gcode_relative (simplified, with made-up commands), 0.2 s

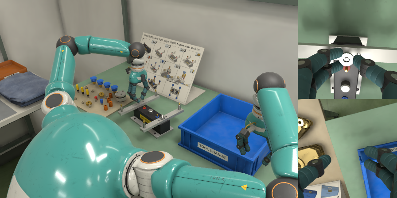R 368 -380 183, 0 0 -100, 15 99 0, 51, tips 0 -34 145, 12 34 147, -12 34 147. L 471 226 99, -2 0 -100, 99 -14 -2, 13, tips 0 16 145, 12 -15 146, -12 -13 147. Camera -286 -602 774, 60 61 -52, 69 -72 -4

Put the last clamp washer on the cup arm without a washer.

T2 G91 G1 X0.0 Y-0.9 Z-1.3 A0.0 B0.0 C0.0 S0.2
